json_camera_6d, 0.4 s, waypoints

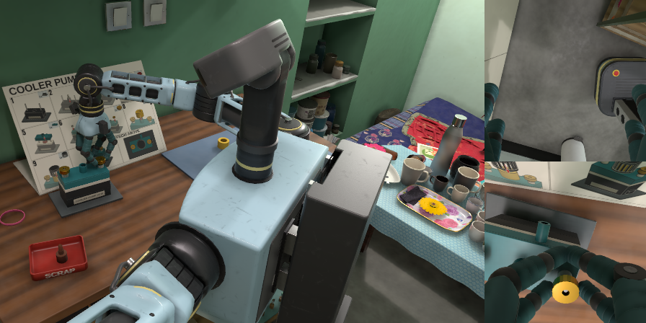R -397 -15 1216, -10 83 55, 61 -38 69, 0, tips 18 -4 130, 19 7 130, -19 19 131, -19 -18 131. L -462 282 559, -11 83 55, 44 -45 77, 112, tips 19 66 131, 19 -66 131, -19 -66 131, -19 66 131. Base. Camera 811, 11 -83 -55
{"right": {"position": [-0.397, -0.015, 1.216], "rotation": [-0.785, -0.407, 0.467, 0.611, -0.381, 0.694], "gripper": 0.000, "thumb": [0.018, -0.004, 0.130], "index": [0.019, 0.007, 0.130], "middle": [-0.019, 0.019, 0.131], "ring": [-0.019, -0.018, 0.131]}, "left": {"position": [-0.462, 0.282, 0.559], "rotation": [-0.892, -0.324, 0.317, 0.440, -0.454, 0.775], "gripper": 0.112, "thumb": [0.019, 0.066, 0.131], "index": [0.019, -0.066, 0.131], "middle": [-0.019, -0.066, 0.131], "ring": [-0.019, 0.066, 0.131]}, "base": [0.000, 0.000, 0.000]}

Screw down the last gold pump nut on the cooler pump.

{"right": {"position": [-0.394, -0.016, 1.219], "rotation": [-0.592, -0.495, 0.636, 0.798, -0.252, 0.547], "gripper": 0.000, "thumb": [0.018, 0.005, 0.126], "index": [0.019, -0.007, 0.123], "middle": [-0.019, 0.003, 0.125], "ring": [-0.019, -0.002, 0.125]}, "left": {"position": [-0.462, 0.282, 0.560], "rotation": [-0.891, -0.325, 0.316, 0.440, -0.452, 0.776], "gripper": 0.112, "thumb": [0.019, 0.066, 0.131], "index": [0.019, -0.066, 0.131], "middle": [-0.019, -0.066, 0.131], "ring": [-0.019, 0.066, 0.131]}, "base": [0.000, 0.000, 0.000]}
